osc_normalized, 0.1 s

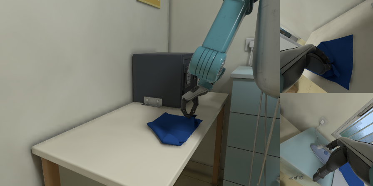R 403 76 1215, 0 0 -100, 100 0 0, 96, tips 15 -12 123, 21 106 124, 4 106 125. L 94 422 789, -1 0 -100, 71 -71 0, 0, tips 16 -41 122, 21 -55 124, 4 -55 124. Camera -757 176 1091, 84 50 -23, 51 -86 -1

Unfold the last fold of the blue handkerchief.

[0.000, 0.000, 0.000, 0.000, 0.000, 0.000, -1.00, 0.000, 0.000, 0.000, 0.000, 0.000, 0.000, 0.000, 0.000, 0.000, 0.000, 0.000, 0.000, 0.000, 0.000, 0.000, 1.00, 0.000, 0.000, 0.000, 0.000, 0.000, 0.000, 0.000, 0.000, 0.000]
